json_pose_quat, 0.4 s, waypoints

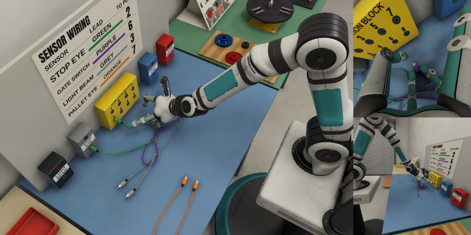R 639 89 48, 75 -5 -66, -66 -6 -75, 41, tips 0 -29 146, 113 -37 129, 17 23 146, -17 23 147, -112 -36 130. Base. Camera 207 618 958, 30 -49 -82, -86 -51 -1
{"arm": {"position": [0.639, 0.089, 0.048], "rotation": [0.267, -0.657, 0.631, -0.315], "gripper": 0.041, "thumb": [0.000, -0.029, 0.146], "index": [0.113, -0.037, 0.129], "middle": [0.017, 0.023, 0.146], "ring": [-0.017, 0.023, 0.147], "little": [-0.112, -0.036, 0.130]}, "base": [0.000, 0.000, 0.000]}

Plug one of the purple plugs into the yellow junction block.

{"arm": {"position": [0.641, 0.090, 0.041], "rotation": [0.292, -0.668, 0.625, -0.279], "thumb": [0.000, -0.028, 0.146], "index": [0.113, -0.037, 0.128], "middle": [0.016, 0.023, 0.146], "ring": [-0.017, 0.023, 0.146], "little": [-0.113, -0.037, 0.129]}}
